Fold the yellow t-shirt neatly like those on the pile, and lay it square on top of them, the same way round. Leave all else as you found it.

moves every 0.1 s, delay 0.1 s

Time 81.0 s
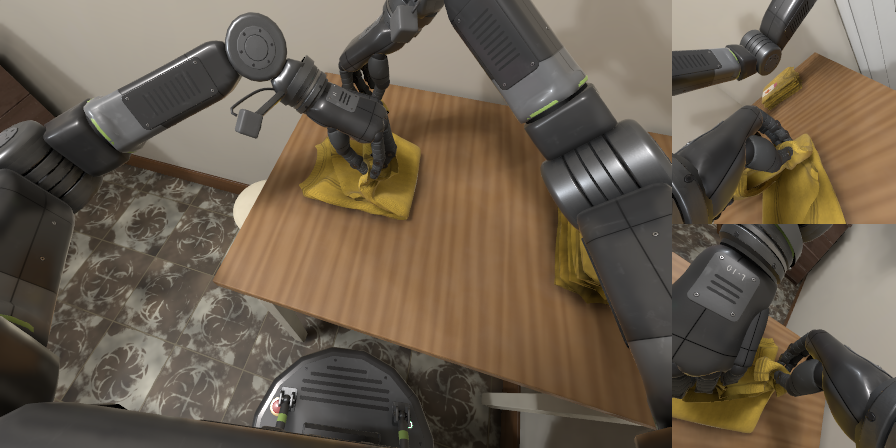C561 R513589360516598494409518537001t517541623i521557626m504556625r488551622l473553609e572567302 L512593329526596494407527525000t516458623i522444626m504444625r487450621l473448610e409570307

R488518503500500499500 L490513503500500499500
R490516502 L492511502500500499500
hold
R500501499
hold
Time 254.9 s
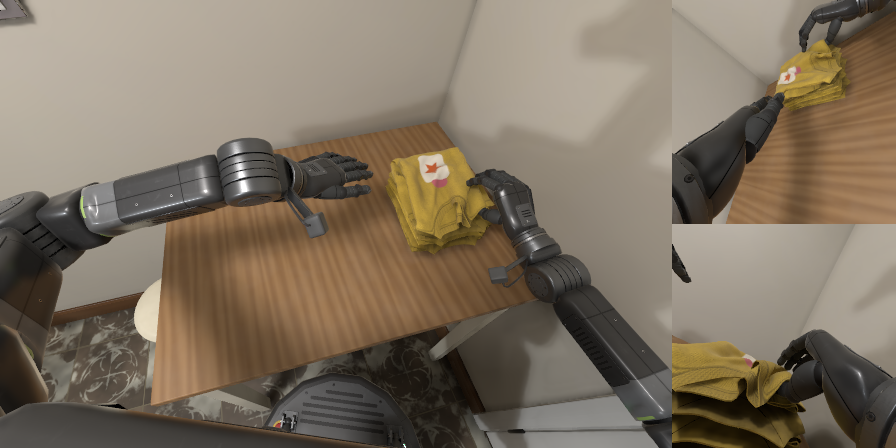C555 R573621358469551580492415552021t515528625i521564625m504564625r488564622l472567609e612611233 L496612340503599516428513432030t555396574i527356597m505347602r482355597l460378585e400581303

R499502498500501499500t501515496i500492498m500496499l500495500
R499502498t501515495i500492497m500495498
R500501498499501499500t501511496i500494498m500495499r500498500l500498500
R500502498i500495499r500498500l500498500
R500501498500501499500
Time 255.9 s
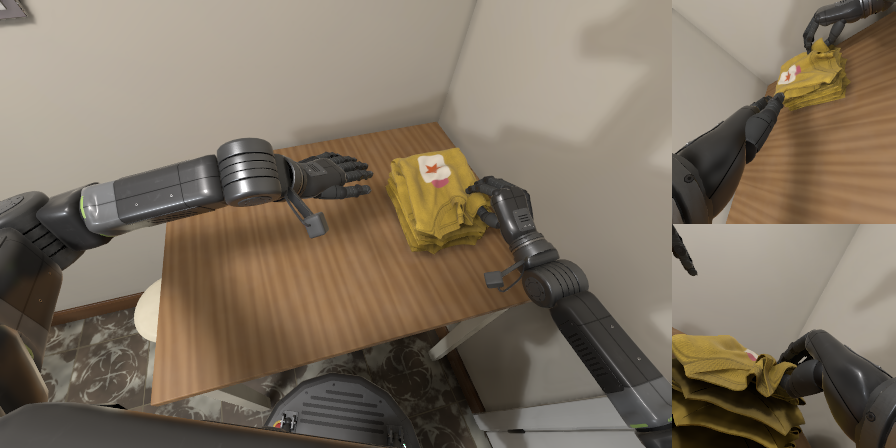C555 R573623356472553580490415553001t516542622i521558625m504558624r488555622l472557609e610613231 L496612340503599516428513432030t555396574i527356597m505347602r482355597l460378585e400581303

R503498500501502499500
R504498501501502498500r500499500
R505498501501503498500t501510496i500491497
R505498501501503498500
R505498501501503498500
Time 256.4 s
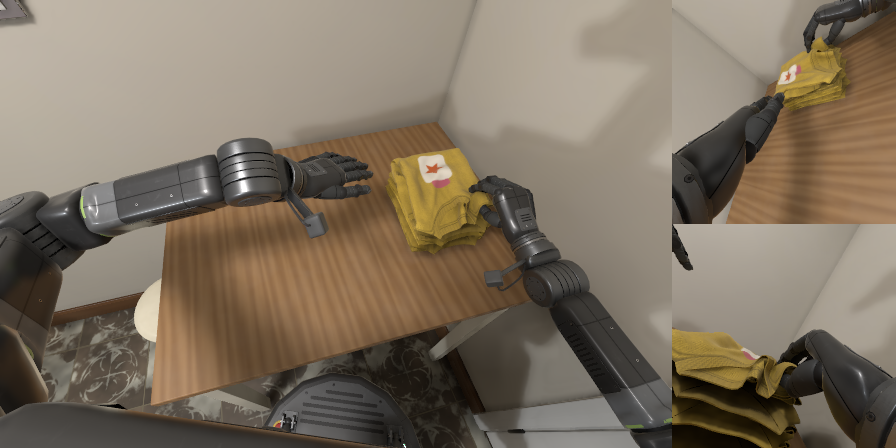C555 R575622357476553582490415552001t516541622i520558625m504556624r488553622l473555609e608615230 L496612340503599516428513432030t555396574i527356597m505347602r482355597l460378585e400581303

R506498501501504498500
R507498501501504498500l500499500
R507499501501504498500
R507499502501504498500r500499500
R507500502501503498500
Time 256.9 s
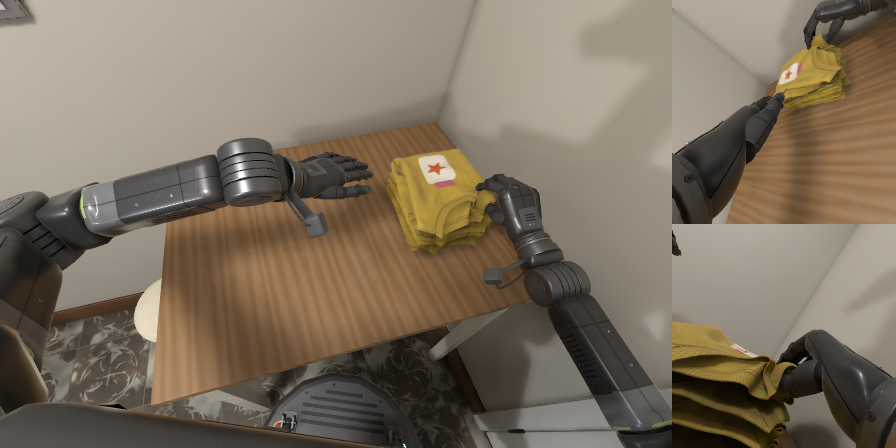C555 R579622358484552584491414551001t516542622i521558625m504557624r488553622l473554609e604618229 L496612340503599516428513432030t555396574i527356597m505347602r482355597l460378585e400581303

R508499502501503498500
R508499501501503498500
R507500501501503498500
R506500501501503498500
R506500501
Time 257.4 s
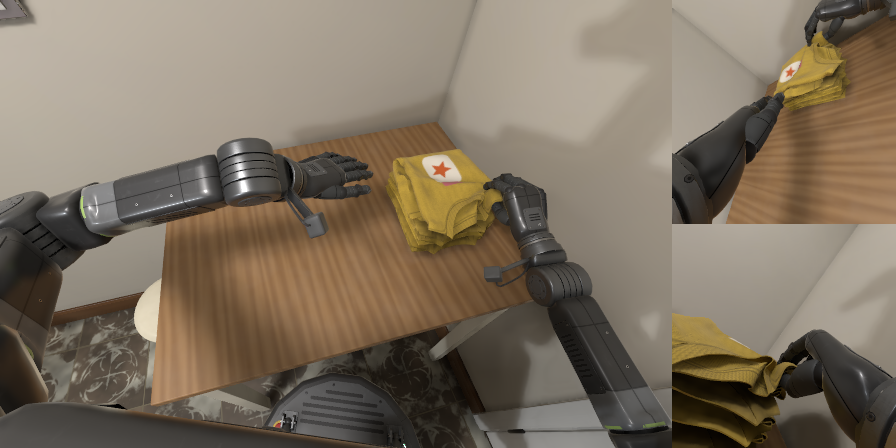C555 R583622359490551586490414550001t516542622i521558625m504557624r488552622l473554609e601620229 L496612340503599516428513432030t555396574i527356597m505347602r482355597l460378585e400581303

R506501501501502499500
R504500501501502499500
hold
hold
R500499499
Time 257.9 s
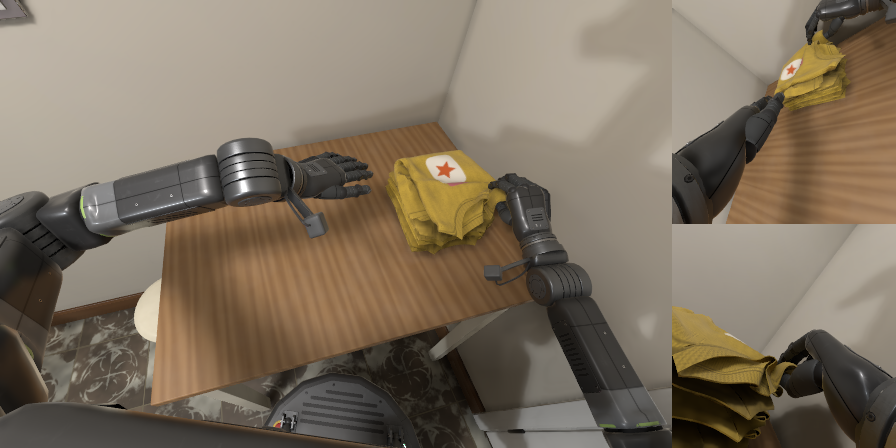C555 R586623359494550586491414549001t516542622i521558625m504557625r488552622l473554609e600621229 L496612340503599516428513432030t555396574i527356597m505347602r482355597l460378585e400581303

hold
Rt501509497 L501499499
R500498501t501507498i500492498 L505499497
R500496501i500493498 L509500494499501500500
R500496501t500503499i500495499m500499500r500502500l500502500 L511501492499502501500
R500496502t500497500i499500499m500502500r500506500l500506500 L513501491e512500508
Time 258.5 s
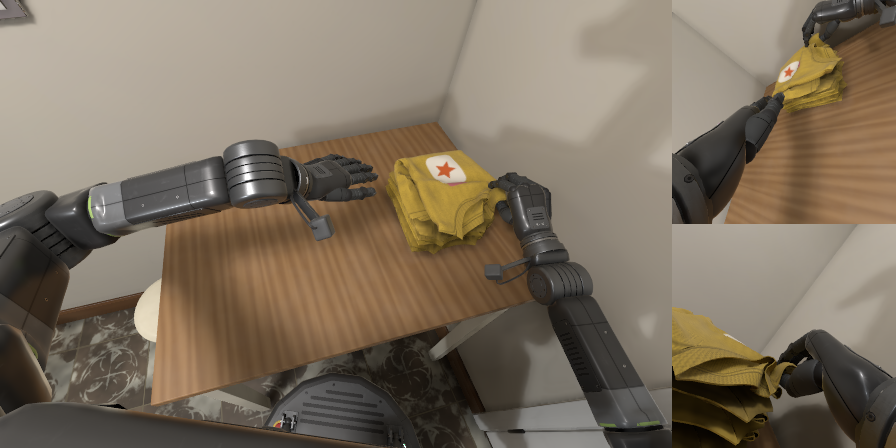C555 R586622360494550586491414549001t516541623i521557625m504556624r488552622l473554609e600621229 L499612339503599515427513433030t555396574i527356597m505347602r482355597l460378585e402582304

R500496502t499490502i500506500m500507501r500507499l498510500 L515501491499502501500
R500496501t499493502i500503500m500504501r500507500l500507500 L517502490499502502500
R500496501t500489501i500508500m500507500r500509500l500508500 L517502490499502502500
R499497502t500496500i500502500m500502500r500505500l501503500 L517503490499502502500
R499497502t500493500i500507500m500507500r500508500l500507500 L518504490499502502500
